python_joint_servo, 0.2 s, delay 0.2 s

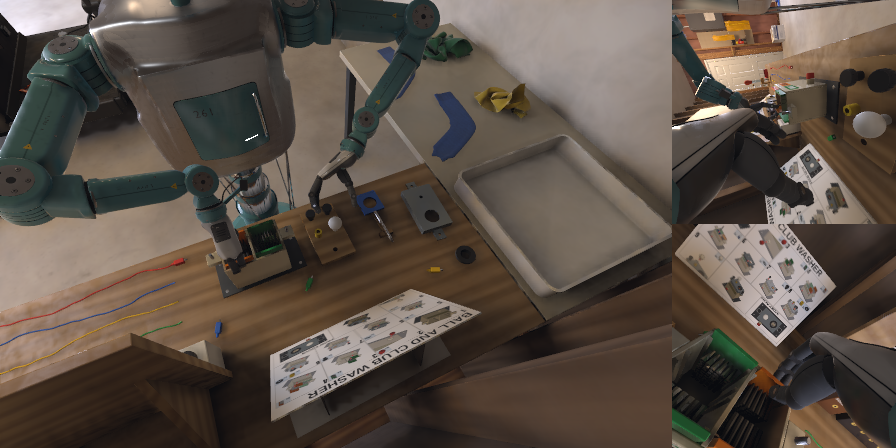R joints 90 28 -112 120 35 -82 105, 439 -89 146, 3 -4 -100, 100 -3 3, 9, tips 15 33 124, 21 57 125, 6 57 125. L joints 84 77 -116 131 -11 -6 11, 406 189 183, 79 -18 -59, 19 98 -4, 83, tips 16 2 125, 21 -96 126, 4 -96 125. Torso joints 367. Base. Camera 831 3 863, -47 21 -86, 40 92 0
right.servo_j([1.568, 0.484, -1.947, 2.093, 0.614, -1.431, 1.841])
right.gripper.move(0.009)
right.move_thumb(0.015, 0.033, 0.124)
right.move_index(0.021, 0.057, 0.125)
right.move_middle(0.006, 0.057, 0.125)
left.servo_j([1.461, 1.340, -2.025, 2.283, -0.189, -0.099, 0.192])
left.gripper.move(0.083)
left.move_thumb(0.016, 0.002, 0.125)
left.move_index(0.021, -0.096, 0.126)
left.move_middle(0.004, -0.096, 0.125)
torso.move(0.367)
base.move(0.000, 0.000, 0.000)

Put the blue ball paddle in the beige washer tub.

right.servo_j([1.585, 0.490, -1.930, 2.108, 0.638, -1.444, 1.831])
right.gripper.move(0.028)
right.move_thumb(0.015, 0.025, 0.124)
right.move_index(0.021, 0.068, 0.125)
right.move_middle(0.005, 0.068, 0.125)
left.servo_j([1.942, 1.272, -2.501, 2.220, 0.060, -0.015, 0.165])
